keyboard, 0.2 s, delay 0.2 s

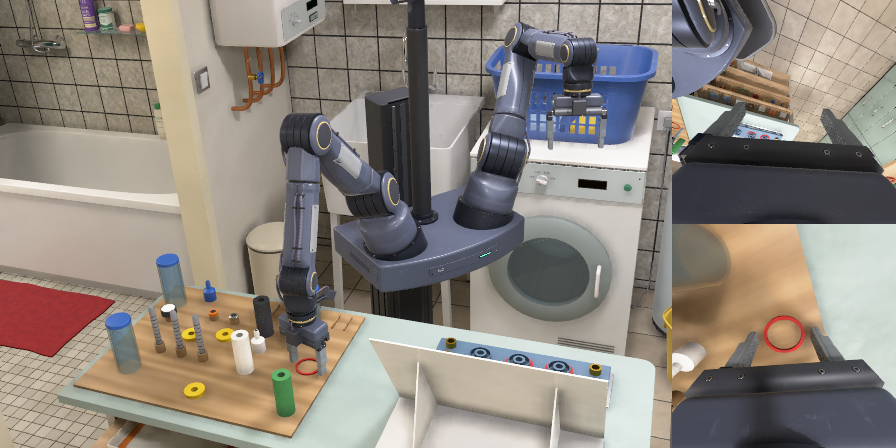R -151 1104 1417, 0 100 0, 77 0 -64, 76. L 538 772 1796, -2 98 -20, 99 0 -12, 110. Base. Camera 1125, -4 47 88, 100 8 0

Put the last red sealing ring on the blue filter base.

R> x26
